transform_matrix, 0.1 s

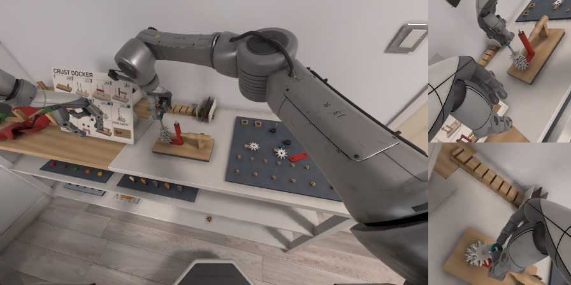R 631 216 163, -23 5 -97, 95 -22 -24, 4, tips 17 36 123, 19 65 123, 7 49 68, -11 47 60. L 511 407 203, 0 0 -100, -78 62 0, 30, tips 15 -28 135, 26 -74 136, 7 -74 135, -11 -44 71. Base. Head 0 46. Camera 136 4 529, 70 0 -72, 0 -100 0
right matrix: 0.227 0.946 -0.233 0.631 0.974 -0.220 0.053 0.216 -0.001 -0.240 -0.971 0.163; gripper: 0.004; thumb: 0.017 0.036 0.123; index: 0.019 0.065 0.123; middle: 0.007 0.049 0.068; ring: -0.011 0.047 0.060
left matrix: -0.624 -0.782 0.001 0.511 -0.782 0.624 -0.003 0.407 0.002 -0.003 -1.000 0.203; gripper: 0.030; thumb: 0.015 -0.028 0.135; index: 0.026 -0.074 0.136; middle: 0.007 -0.074 0.135; ring: -0.011 -0.044 0.071
base: 0.000 0.000 0.000
head: 0.002 0.797

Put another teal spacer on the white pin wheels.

right matrix: 0.227 0.946 -0.234 0.630 0.974 -0.220 0.053 0.217 -0.001 -0.240 -0.971 0.161; gripper: 0.000; thumb: 0.017 0.043 0.119; index: 0.020 0.059 0.121
head: 0.003 0.797
